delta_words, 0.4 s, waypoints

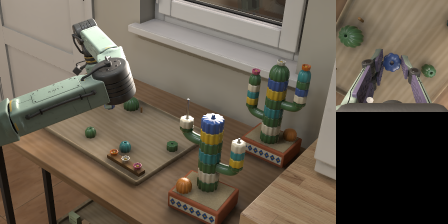R -177 773 1392, 26 97 -4, -14 0 -99, 34. Base. Camera 860, 1 50 86, 100 -3 0

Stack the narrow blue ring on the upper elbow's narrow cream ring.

R right 73 up 84 near 103 ccw 4 close 6 B500500500
